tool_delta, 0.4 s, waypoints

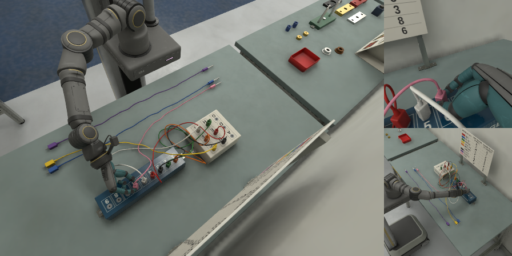R -123 673 149, 78 63 -5, -9 3 -100, 4, tips 13 28 104, 14 51 105, 5 38 53. Base. Camera 747, 8 87 48, 100 -10 0

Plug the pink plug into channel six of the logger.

R490500509500500500496t503528486i505471485m500499501 B500500500
